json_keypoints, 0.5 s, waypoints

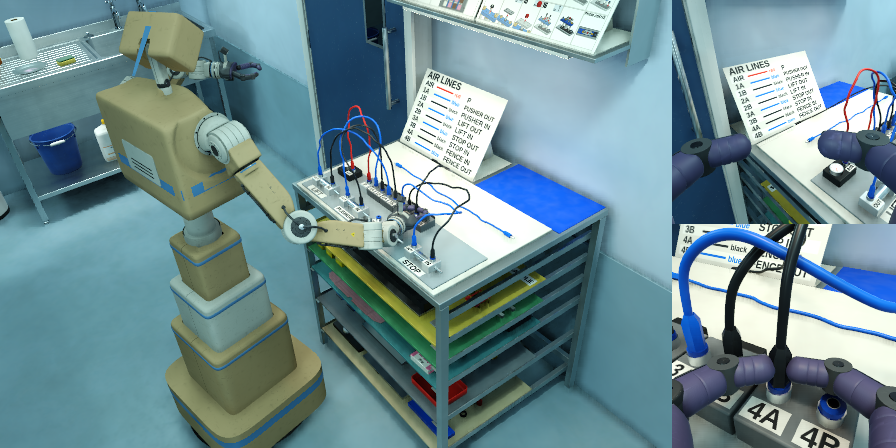R 493 -519 71, 94 25 -21, 26 -97 1, 6, tips 0 -14 131, 0 9 131. L 479 199 377, 64 -77 -8, -77 -64 0, 40, tips 0 29 130, 0 -28 131. Base. Camera -694 -1556 1157, 51 63 -58, 72 -68 -10
{"right": {"points": [380.1, -549.8, 95.7, 490.1, -506.9, 70.6, 496.9, -532.1, 70.7], "thumb": [0.0, -13.6, 130.7], "index": [0.0, 9.1, 130.9]}, "left": {"points": [402.3, 291.0, 386.7, 455.5, 179.8, 376.7, 501.6, 218.0, 376.5], "thumb": [0.0, 28.6, 130.2], "index": [0.0, -27.7, 130.7]}, "base": [0.0, 0.0, 0.000]}

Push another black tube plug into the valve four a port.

{"right": {"points": [378.7, -549.6, 93.8, 488.7, -508.5, 67.0, 494.0, -527.7, 67.0], "thumb": [0.0, -2.1, 122.8], "index": [0.0, -7.9, 119.4]}, "left": {"points": [403.2, 289.4, 387.0, 456.4, 178.2, 376.8, 502.4, 216.3, 376.5], "thumb": [0.0, 29.0, 130.2], "index": [0.0, -27.8, 130.6]}, "base": [0.2, 0.0, 0.000]}
